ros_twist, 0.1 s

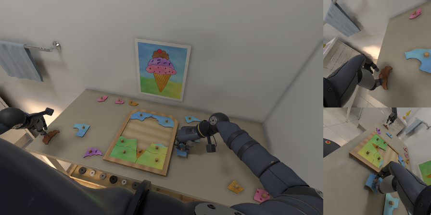R 476 -188 34, 0 -1 -100, 1 100 -1, 0, tips 15 40 124, 16 62 125, 6 44 65, -10 41 58, -21 40 53. L 388 451 48, 0 0 -100, -77 -64 0, 12, tips 15 -28 124, 15 -66 125, 6 -44 74, -10 -40 66, -21 -39 59. Base. Camera 62 -170 656, 71 16 -68, 25 -97 4

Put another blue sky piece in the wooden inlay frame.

right_twist: {linear: {x: 0.019, y: 0.043, z: 0.107}, angular: {x: 0.00, y: 0.00, z: -0.26}}
right_gripper: {position: 0.000}
right_thumb: {thumb_x: 0.000, thumb_y: 0.000, thumb_z: 0.000}
right_index: {index_x: 0.000, index_y: 0.000, index_z: 0.000}
right_middle: {middle_x: 0.000, middle_y: 0.000, middle_z: 0.000}
right_ring: {ring_x: 0.000, ring_y: 0.000, ring_z: 0.000}
right_little: {little_x: -0.003, little_y: 0.009, little_z: -0.009}
left_twist: {linear: {x: 0.000, y: 0.000, z: 0.000}, angular: {x: 0.00, y: 0.00, z: 0.00}}
left_gripper: {position: 0.012}
left_thumb: {thumb_x: 0.000, thumb_y: 0.000, thumb_z: 0.000}
left_index: {index_x: 0.000, index_y: 0.000, index_z: 0.000}
left_middle: {middle_x: 0.000, middle_y: 0.000, middle_z: 0.000}
left_ring: {ring_x: 0.000, ring_y: 0.000, ring_z: 0.000}
left_little: {little_x: 0.000, little_y: 0.000, little_z: 0.000}
cmd_vel: {linear: {x: 0.000, y: 0.000}, angular: {z: 0.00}}
